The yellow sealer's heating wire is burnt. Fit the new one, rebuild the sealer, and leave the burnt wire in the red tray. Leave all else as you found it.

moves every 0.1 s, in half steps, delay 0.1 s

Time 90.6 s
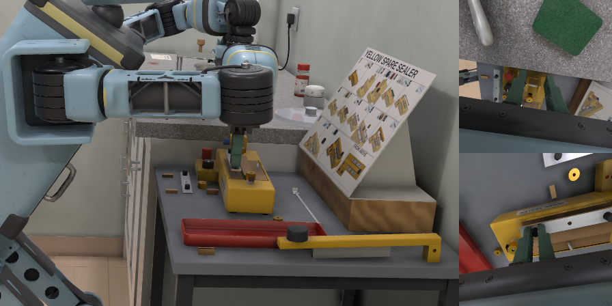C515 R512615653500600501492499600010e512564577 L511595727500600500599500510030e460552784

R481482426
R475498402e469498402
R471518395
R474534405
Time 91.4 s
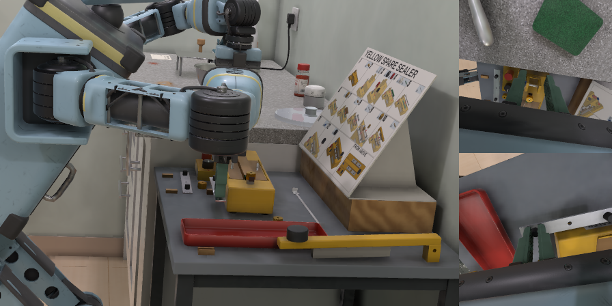C515 R505629623500600500491500600010e501572547 L511595727500600500599500510030e460552784

R500542500e500516500
R500526500
R500516500
R500510500
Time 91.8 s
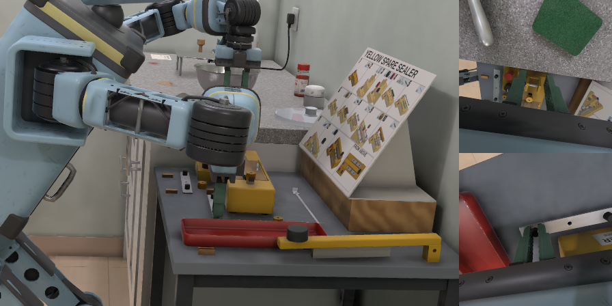C515 R505636623500600500491500600010e501575547 L511595727500600500599500510030e460552784

R500504500
hold
hold
R500502500500500500514
R500500500
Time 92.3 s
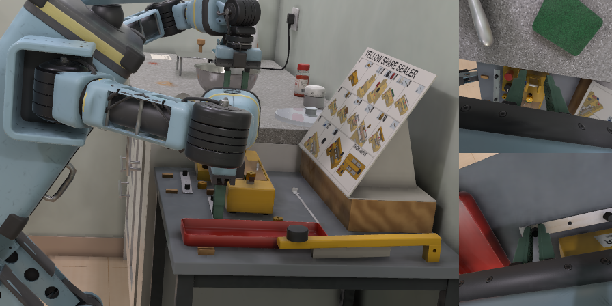C515 R505636623500600500491500600010e501575547 L511595727500600500599500510030e460552784

R500498500
R500492500
R500486500
R500478500500500500512
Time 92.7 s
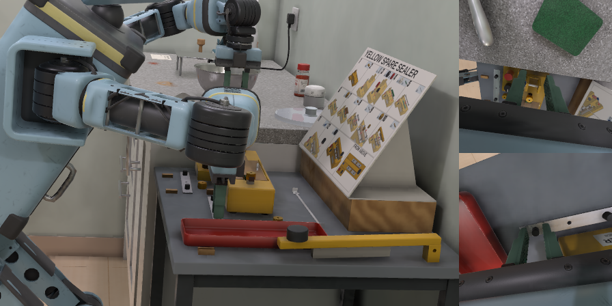C515 R505635623501600500491500600024e501575547 L511595727500600500599500510030e460552784

R500460500
R501442504500502500500
R509426521500508500500
R516424541500520500500e521450542
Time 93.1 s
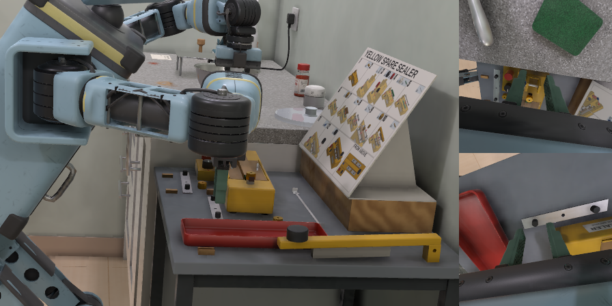C515 R506623625501600501494499600036e502569548 L511595727500600500599500510030e460552784

R523446564500556500500
R530472581500590500500
R534490589500606500500
R534496589500608500500e527484584
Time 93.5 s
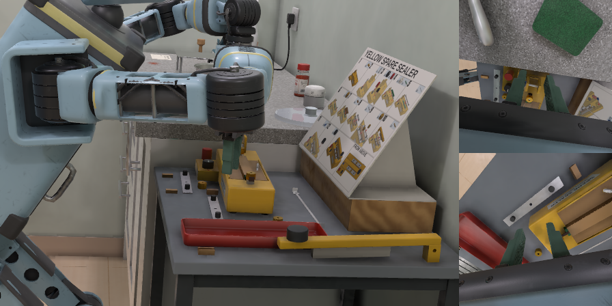C515 R512615642500600500549500587036e509563565 L511595727500600500599500510030e460552784

R534498589502608499500e521484586
R532500587502606499500e515488585
R527510571502594499500
R520518553500574497500
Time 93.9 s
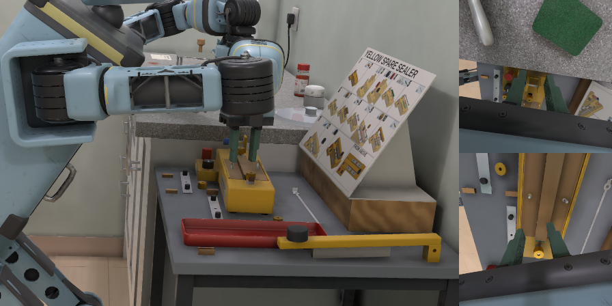C515 R517614658500600501594500535036e512560579 L511595727500600500599500510030e460552784

R511522530502542499500
R505514509502516499500
R502506499
hold
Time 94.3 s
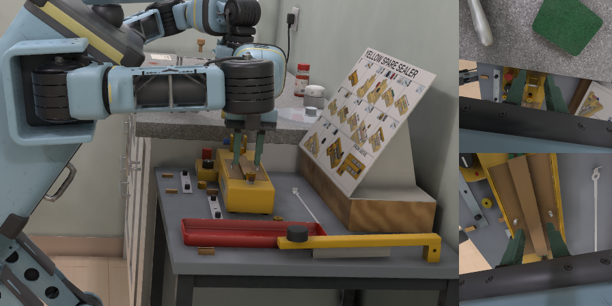C515 R519618664500600501600500508036e513562587 L511595727500600500599500510030e460552784

R500502500500498500500
hold
R500500500
hold
R500502500
R500506500
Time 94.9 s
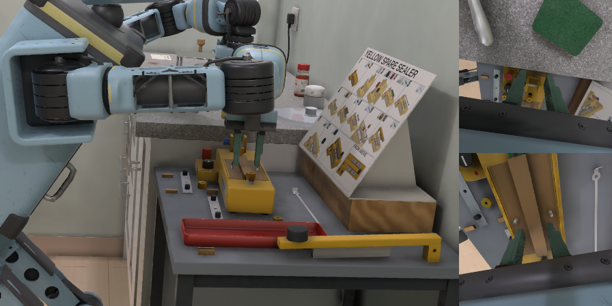C515 R519618663500600501600499509036e513562587 L511595727500600500599500510030e460552784

R500512500
R500514500
R500512500
R500508500498500501464
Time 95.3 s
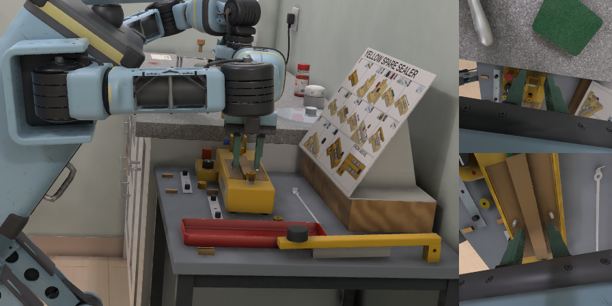C515 R519620663501600501600499509036e513563587 L511595727500600500599500510030e460552784

hold
hold
hold
hold
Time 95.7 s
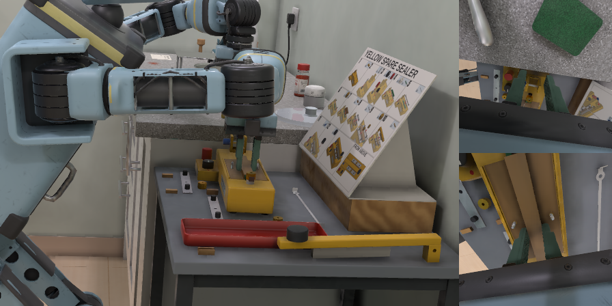C515 R519621664500600500600500509022e513563587 L511595727500600500599500510030e460552784

hold
R500496500
R500488500
R500476500
R497466497
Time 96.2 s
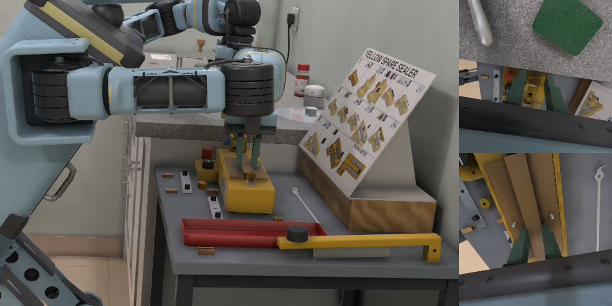C515 R519619663500600500600500509022e513562587 L511595727500600500599500510030e460552784

R486464486
R469466468
R448480442
R430494423e485486422
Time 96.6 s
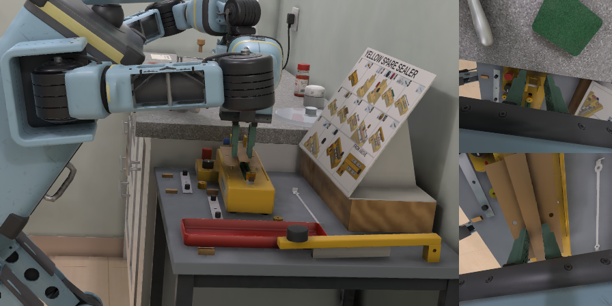C515 R513612656501600500600499509022e512559579 L511595727500600500599500510030e460552784

R421504415
R419508416
R423518421
R432532429
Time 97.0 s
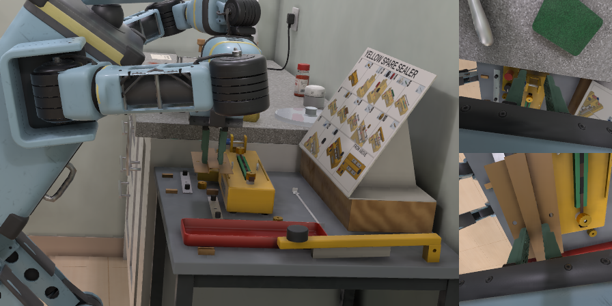C515 R496614638501600500600499509022e508558562 L511595727500600500599500510030e460552784

R451560449
R473582473e497544477
R490578490e502542496
R496562498e504534502
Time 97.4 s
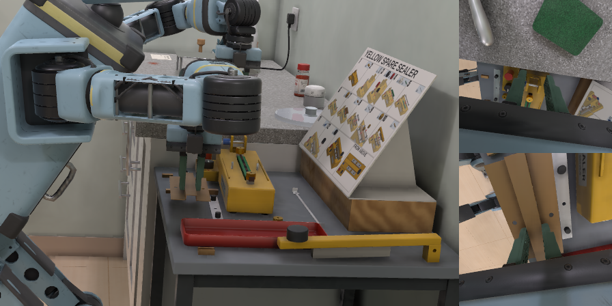C515 R489627631500600500600500509022e506565556 L511595727500600500599500510030e460552784

R497544500
R500526500
R500516500
R500510500
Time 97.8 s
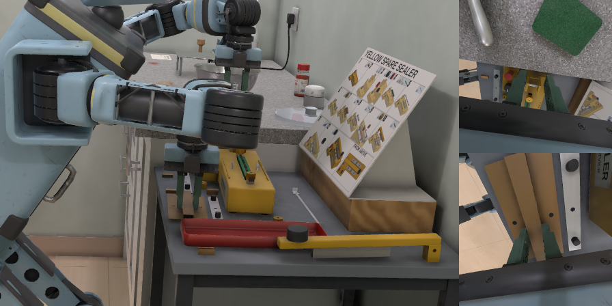C515 R489636631500600500600500509022e507571557 L511595727500600500599500510030e460552784

R500504500
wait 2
R500502500500500500515 L500494500
R500500500 L500488497500506500500
R500498500 L503488485500538500500
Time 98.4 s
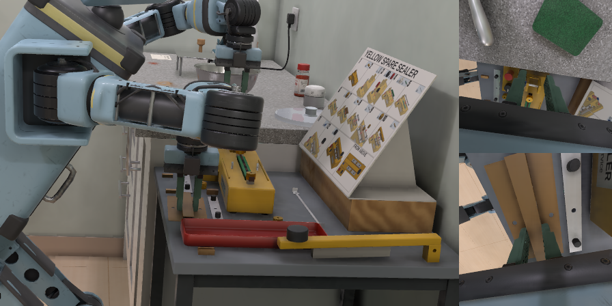C515 R489637631500600500600500509024e507571557 L511595727500600500599500510030e460552784

R500494500 L506492469500572500500
R500488500 L507508458500592500500e531498478
R500482500500506500500 L508522452500600500500e534502475
R504470502500540500500 L508530452500604500500e535514477
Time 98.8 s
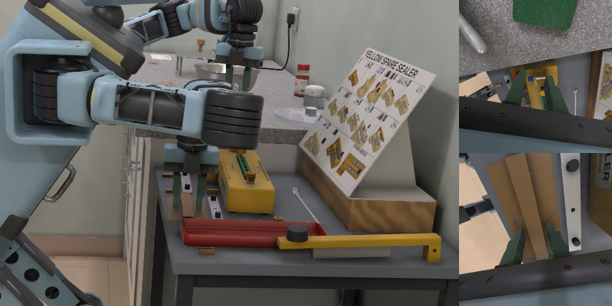C515 R489635631500600500600500508037e507570557 L512594720500600500590500456030e467552779

R507458502500576500500 L508534452500606500500e537516473
R514452504500594500500 L506534454500604500500
R521456506500600500493 L506532454500602500500
R532460510500602500500e498472504 L506532454499602498500e533522471
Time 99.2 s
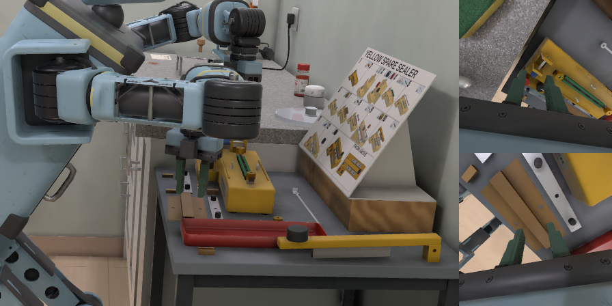C515 R491626631500600500589500454037e506565556 L514602710500600500532500405030e475556773

R539466512499602498500e499470506 L509534454499604498500e532520469
R541474513499600498500e500476510 L507534455500604500500e532520469
R544480516500602500500e502482509 L507536458500604500500e530518470
R547482516500602500500 L507538464500598500500e522522477
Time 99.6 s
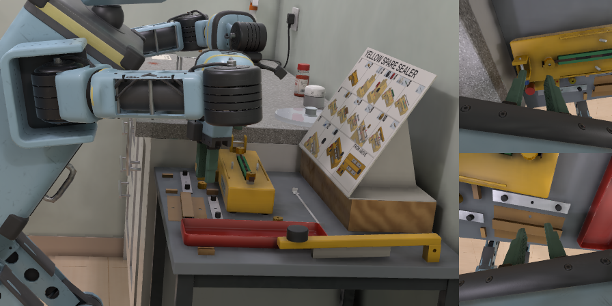C515 R498619634500600500540500408030e506560557 L516608701500600500465500407030e480560768

R547484516499602498500 L504538473500586500500e518524480
R547482516499602498500 L501528486500552500500e510516490
R547482516500602500500 L501516494
R548486515500602500500 L500508500
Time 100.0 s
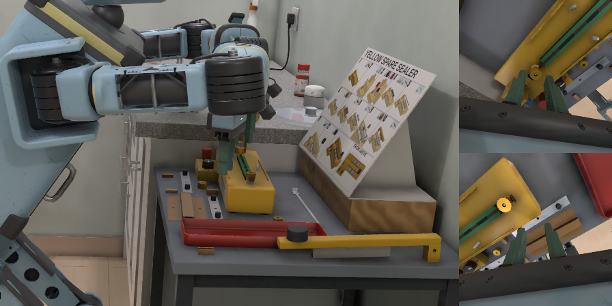C515 R510615638500600500455500410030e507556562 L517616695500600500418500443030e484564764

R548488515499600498500
R545498515499598498500
R537506514500588497500e504490517
R521510506502554499500
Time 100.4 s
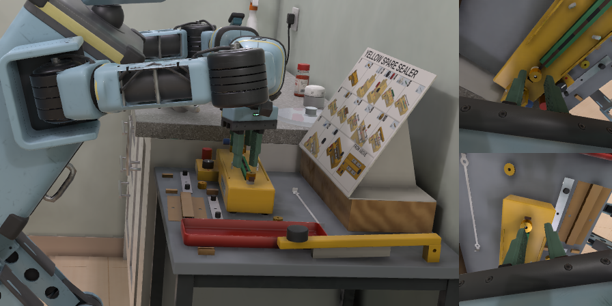C515 R518613641500600500410500457030e508555565 L517617695500600500418500443030e484565764

R507510502500520500500
R500508500
hold
hold
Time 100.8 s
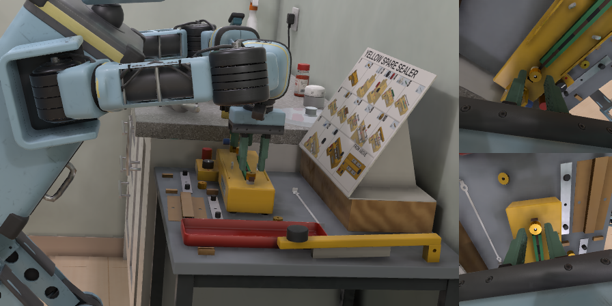C515 R521615642500600500402500480030e508554567 L517617695500600500418500443030e484564764

R500504500 L500502500499500498500
R500506500502498499500 L500506500
R500508500 L498508501
R500508500 L500508500
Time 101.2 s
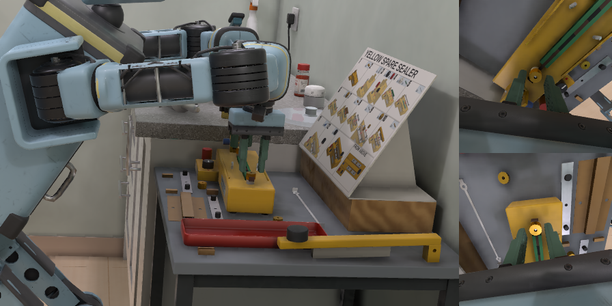C515 R521616642500600501402501479030e508555566 L517617695501600500418501443030e484565765

R500506500 L500506500
R500504500500500500480 L500504500500500500480
hold
L500502500
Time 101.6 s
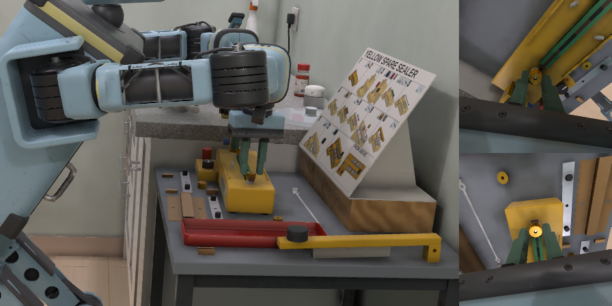C515 R521617642500600501402501479020e508555566 L517618695501600500418501443019e484565765

hold
R498500501500492500500 L500502500500492500500
R498500501500452500500 L500502500500452500500
R498500501500406500500 L500502500500406500500
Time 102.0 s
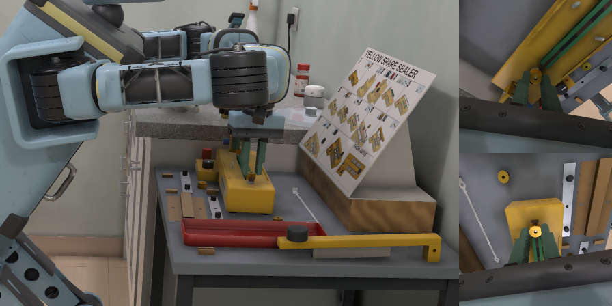C515 R521617642500600501406501465019e509556566 L517618695501600500427501432018e484565765

R500500500500386500500 L502502499500386500500e500492500
R500500500500382500500e500506497 L502502499500380500500
R500500500500382500500 L500502500499382498500
R500500500500380500500 L500502500499380498500
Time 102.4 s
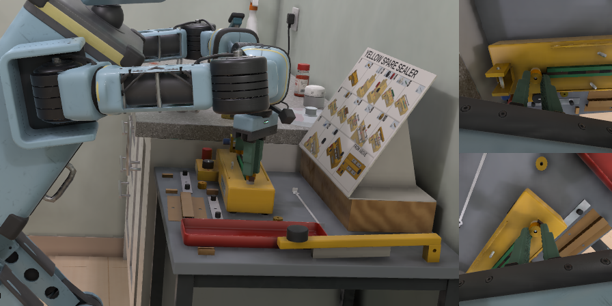C515 R521617642500600501467501406019e509558566 L517618695501600500505500400018e484564765

R500500500500384500500 L500502500498382501500
R500500500500382500500 L500502500498382501500
R500500500500382500500e501506502 L500502500498382501500e498492501
R500500500500384500500 L500502500500384500500
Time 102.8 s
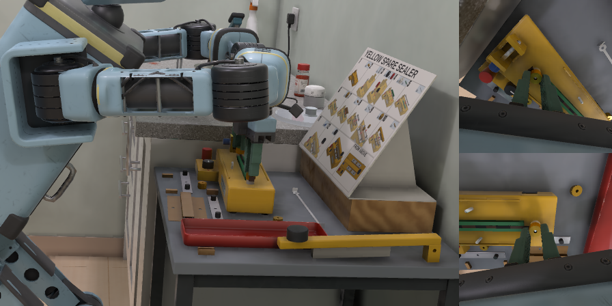C515 R521617642500600501552501415019e509561566 L517618695501600500581499441018e484563765

R500500500500382500500 L500502500500382500500
R500500500500382500500 L500502500499382498500
R498500501500382500500e501504502 L500502500499382498500e497490500
R498500501500382500500 L500502500500382500500
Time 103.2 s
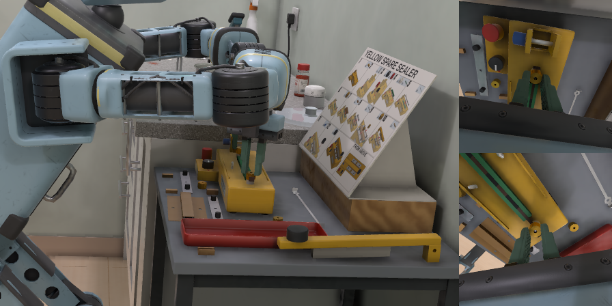C515 R521617642500600501597500475019e509563566 L517618695501600500599499514018e484563765

R498500501500382500500 L500502500500382500500
R498500501500382500500 L500502500499382498500
R498500501500382500500 L500502500499382498500e497492503
R498500501500382500500 L500502500498382501500
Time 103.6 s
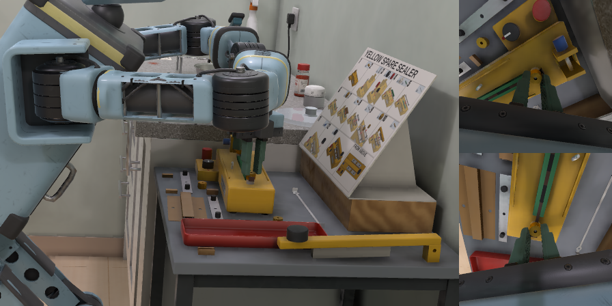C515 R521617642501600501580499560019e510564566 L517618695501600500551499586018e484561764

R498500501500382500500e500500500 L500502500498382501500
R498500501500382500500 L500502500500382500500
R498500501498382501500 L500502500500382500500e499488498
R498500501498382501500 L500502500500382500500
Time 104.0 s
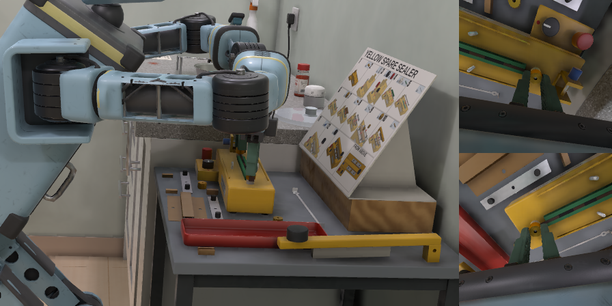C515 R521617642501600501505499600019e510565566 L517618695501600500466500594018e483559764

R498500501500382500500 L500502500499384498500
R498500501500382500500e500502500 L500502500499382498500
R498500501498382501500 L500502500498382501500
R498500501498390501500 L500502500498390501500e499490498
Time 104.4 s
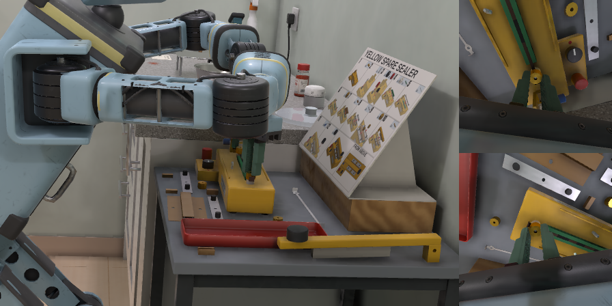C515 R521617642501600501419500558019e510567566 L517618695501600500403501523018e483557764

R498500501500432500500 L500502500500432500500
R498500501500474500500 L500502500500474500500
hold
hold
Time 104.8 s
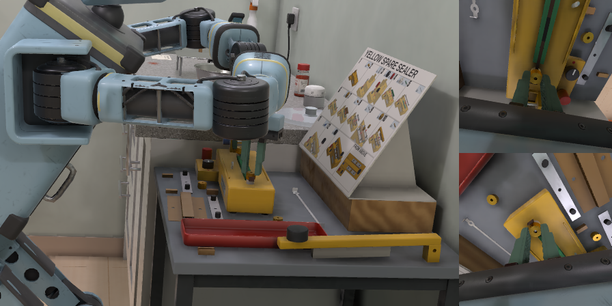C515 R521617642501600501405501530019e510568566 L517618695501600500400501492018e483556764

R498502501500548500515 L500502500500548500515
R498502501500596500511e500496500 L500502500500596500511
R500500500500614500500 L500502500500614500500e500506503
R500498500500614500500 L500500500500614500500
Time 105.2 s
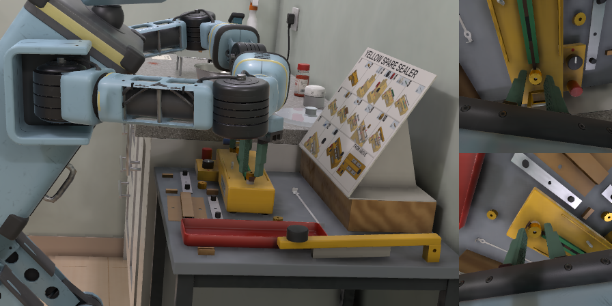C515 R521617642501600500428500569030e510567566 L517619695501600500407501536029e483557764

R500500500500614500500 L500498500500614500500
R500502500500614500500e499490498 L501500502502614499500
R500500500502614499500 L503500500502614499500
R500500500502616499500 L500500500500616500500e500504500
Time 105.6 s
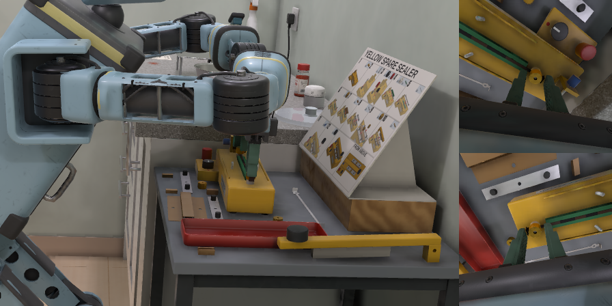C515 R521617642500600500505500600030e510566566 L517618695501600500467500594029e483559764

R502502499500616500500 L499500498500618500500
R502500499500616500500 L500500500500616500500
R500498500500614500500e499488498 L500500500500614500500
R500500500500614500500 L500500500500612500500e502504499
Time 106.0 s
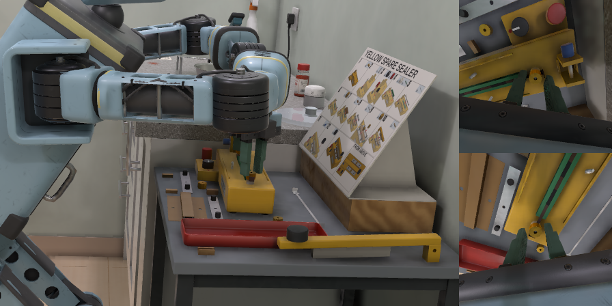C515 R521617642500600501586499552030e510564566 L517619695501600500560500580029e483561765

R500500500500614500500 L500500500502614499500
R500500500500616500500 L500500500502618499500
R500500500500616500500 L500502500500616500500e502508499
R500500500502616499500 L500500500500614500500
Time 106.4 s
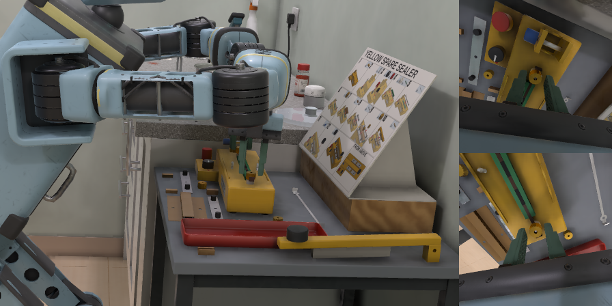C515 R521617642500600501595500468030e510563566 L517619695501600500600499506029e484562765

R500500500499616498500e497486500 L500500500500614500500e502502499
R500500500500618500500 L500500500501618502500
R500500500500616500500 L500500500500616500500
R499502498500616500500 L500500500500616500500e500502500
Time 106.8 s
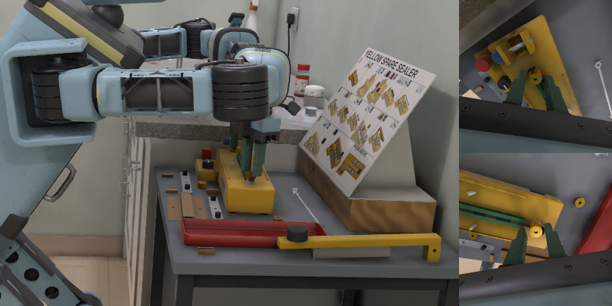C515 R521617642500600501546501411030e509561566 L517619695501600500577499436029e484563765

R500500500500614500500 L500500500502614499500
R500500500500612500500e497484500 L500500500502614499500
R500500500500612500500 L500502500501614502500
R500500500500614500500 L500500500500614500500e500502500
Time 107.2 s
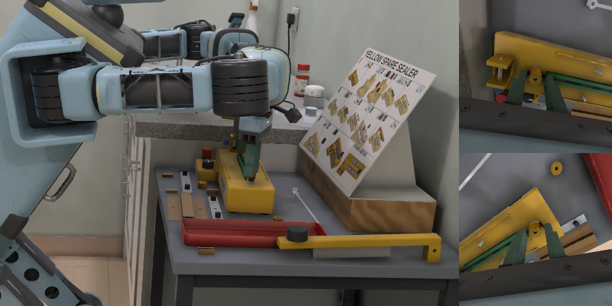C515 R521617642500600501453501412030e509558566 L517619695501600500490500400029e484565765

R500500500500592500493 L500500500500592500493
R500500500500510500500 L500500500502510499500
R500500500500428500488 L500500500500428500484
R500500500500392500500 L500500500500392500500
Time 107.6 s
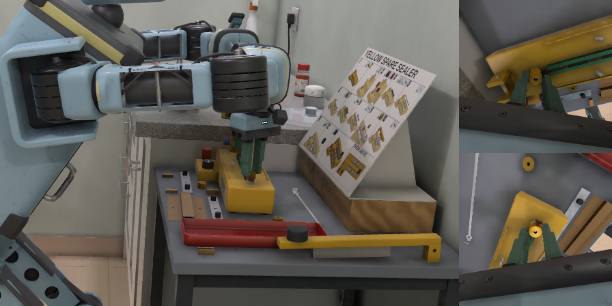C515 R521617642500600501443501418020e509558566 L517619695501600500478500402020e484565765

R500500500500386500500 L500500500500386500500e500494500
R500500500500386500500e501506502 L500500500500386500500
R500500500500388500500 L500500500499386498500
R500500500500384500500 L500500500499384498500
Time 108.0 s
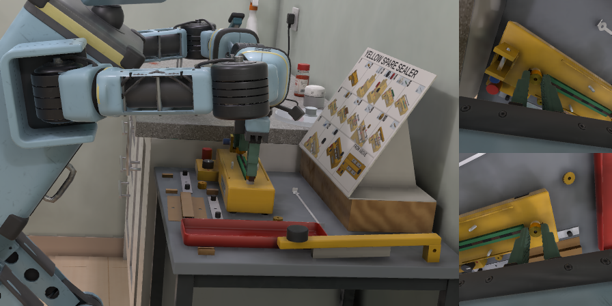C515 R521617642500600501513501401020e509560566 L517619695501600500550500414020e484564765

R500500500500382500500 L500500500497382500500
R500500500500384500500e500504500 L500500500497384500500e498490501
R500500500500386500500 L500500500497386500500
R498500501500386500500 L500500500500386500500
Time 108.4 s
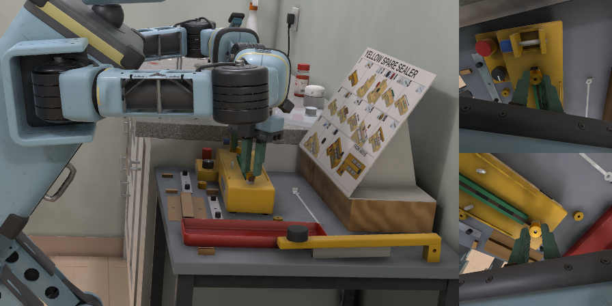C515 R521617642500600501585500447020e509562566 L517619695501600500599499484020e484563765

R498500501500384500500 L500500500500384500500
R498500501500382500500 L500500500500382500500e500490500
R498500501500384500500 L500500500499384498500
R498500501500386500500e500500500 L500500500499386498500
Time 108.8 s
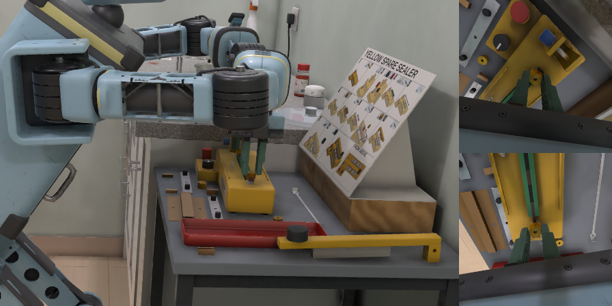C515 R521617642501600501591499541020e510565566 L517619695501600500569499573020e483561765

R498500501500386500500 L500500500500388500500
R498500501500384500500 L500500500498386501500
R498500501500384500500 L500500500498384501500e499490498
R498500501500382500500 L500500500500382500500
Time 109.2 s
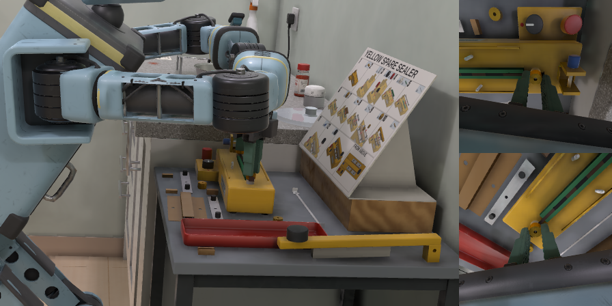C515 R521617642501600501538499592020e510565566 L517619695501600500501500600020e483560764

R498500501498384501500e501506502 L500500500499384498500
R498500501498386501500 L500500500499386498500
R498500501498388501500 L500500500500388500500
R498500501498386501500e501502502 L500500500498386501500e500488497
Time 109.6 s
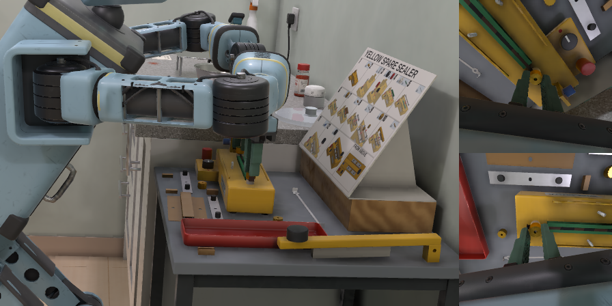C515 R521617642501600501445500584020e510567566 L517619695501600500418501557020e483558764

R498500501498386501500 L500500500497386500500
R498500501500402500500 L500500500499402498500
R498500501500444500500 L500500500500444500500
L500500500500482500500
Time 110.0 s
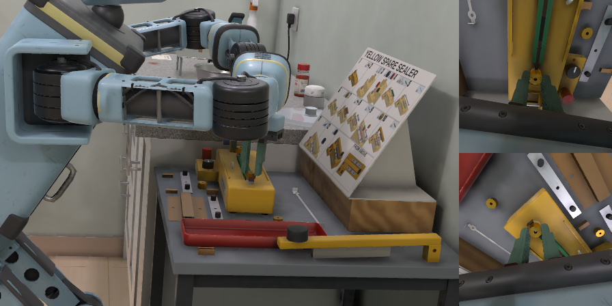C515 R521617642501600501406500534020e510568566 L517618695501600500400501495020e483556764

R498500501500498500500
hold
R498500501500514500515 L500500500500514500515
R498500501500558500510e500494500 L500500500500556500510
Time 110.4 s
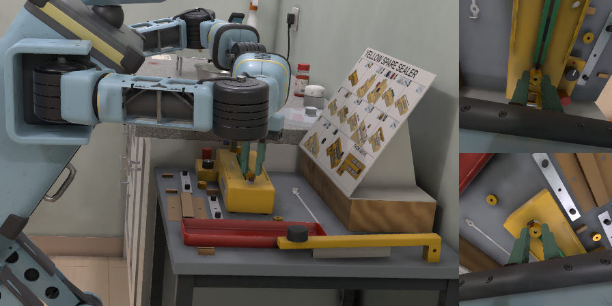C515 R521617642501600501406500534025e510568566 L517618695501600500400501496027e483556764

R500500500500596500500 L501500502500596500500e502506499
R500500500500612500500 L501500502500612500500
R502500499500614500500 L500500500502612499500
R500502500500612500500 L500502500502612499500e500506503
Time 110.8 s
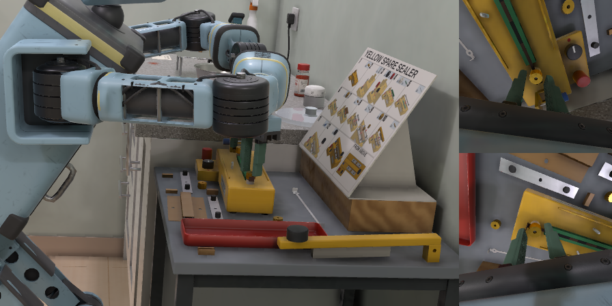C515 R521617642500600501457500590030e510567566 L517619695501600500426501567030e483558764

R500500500500614500500e499488498 L500500500500614500500
R500498500500616500500 L500500500500616500500
R500500500500618500500 L500500500502618499500
R500500500500616500500 L500500500502616499500
